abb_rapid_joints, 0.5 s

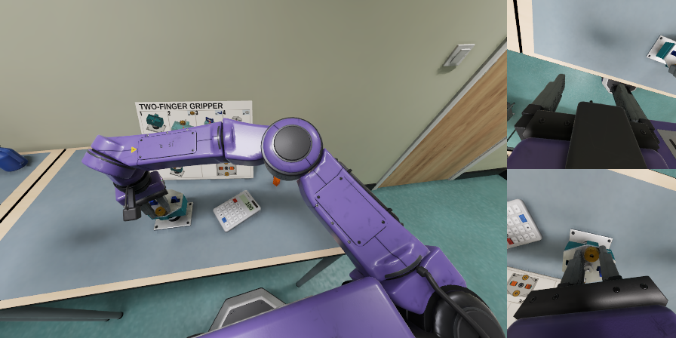R joints 115 -17 74 64 92 97 -151, 428 180 916, 0 0 -100, -29 96 0, 30. L joints 170 79 39 96 -5 -159 84, 399 481 1074, 0 0 -100, 0 -100 0, 94. Torso joints 641. Base. Head -15 48. Camera 126 -20 1356, 65 -17 -74, -26 -97 0
T_ROB_R: MoveAbsJ [114.5,-16.8,74.2,64.4,91.7,97.3,-150.9], vmax, fine, tool0;
T_ROB_R: g_MoveTo 29.9;
T_ROB_L: MoveAbsJ [169.9,79.0,39.1,96.1,-4.8,-159.1,84.3], vmax, fine, tool0;
T_ROB_L: g_MoveTo 94.0;
Set_torso [641.5];
Set_base [0.0,0.0,0.0];
Set_head [-15.0,48.0];

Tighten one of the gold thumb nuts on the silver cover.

T_ROB_R: MoveAbsJ [114.4,-16.8,74.2,64.3,91.6,97.2,-152.4], vmax, fine, tool0;
T_ROB_R: g_MoveTo 0.0;
T_ROB_L: MoveAbsJ [169.9,79.0,39.1,96.1,-4.9,-159.1,84.3], vmax, fine, tool0;
